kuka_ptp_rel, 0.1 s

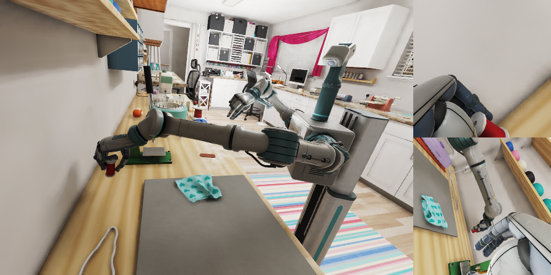R joints 126 56 91 134 -82 -53 31, 417 26 219, 54 17 -82, 26 90 35, 30, tips 15 25 122, 24 70 123, 6 70 123, -8 31 79, -18 32 70. L joints 113 43 60 58 -92 -51 61, 773 399 94, 27 11 -96, -90 -34 -29, 24, tips 16 -16 122, 23 -55 121, 6 -55 123, -8 -28 67, -17 -30 58. Torso joints 627. Camera 402 848 431, 13 -92 -37, -98 -19 11

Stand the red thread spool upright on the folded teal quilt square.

R: PTP_REL {A1 -0.03, A2 0.02, A3 -0.02, A4 -0.03, A5 0.00, A6 0.03, A7 -0.06}
R: GRIP(30.2)
L: PTP_REL {A1 2.14, A2 4.30, A3 0.66, A4 7.08, A5 -1.72, A6 -3.61, A7 3.31}
L: GRIP(9.0)
L: SET_ring({ring_x 0.1, ring_y -0.3, ring_z -1.6})
L: SET_little({little_x -0.5, little_y -0.3, little_z -1.1})
